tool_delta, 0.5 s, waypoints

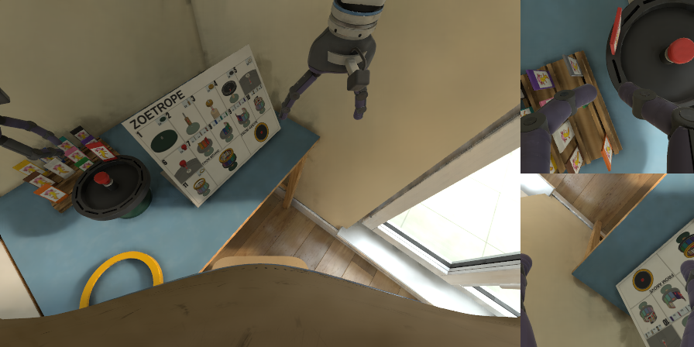R 119 285 302, 0 100 0, -100 0 0, 126, tips 0 -74 146, 0 74 147. L -488 388 300, 31 92 25, 55 5 -83, 18, tips 0 18 146, 0 -17 147. Base. Camera 1328, 0 86 50, 100 0 0

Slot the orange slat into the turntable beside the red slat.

R500500500500500500500i500500500 L374491527510475468501t500501500i500500500 B500500500
